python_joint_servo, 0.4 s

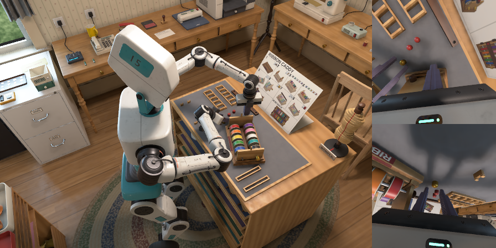R joints 70 -10 -95 89 -151 71 71, 441 242 51, 56 42 -71, -60 80 0, 37. L joints 100 32 -110 75 102 -78 128, 558 213 70, 0 1 -100, 100 -4 0, 0. Torso joints 345. Base. Camera 174 -797 1212, 3 66 -75, 99 -11 -6
right.servo_j([1.227, -0.183, -1.649, 1.561, -2.641, 1.243, 1.248])
right.gripper.move(0.037)
left.servo_j([1.737, 0.551, -1.921, 1.306, 1.773, -1.363, 2.241])
left.gripper.move(0.000)
torso.move(0.345)
base.move(0.000, 0.000, 0.000)

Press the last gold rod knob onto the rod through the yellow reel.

right.servo_j([1.201, -0.180, -1.673, 1.548, -2.671, 1.222, 1.261])
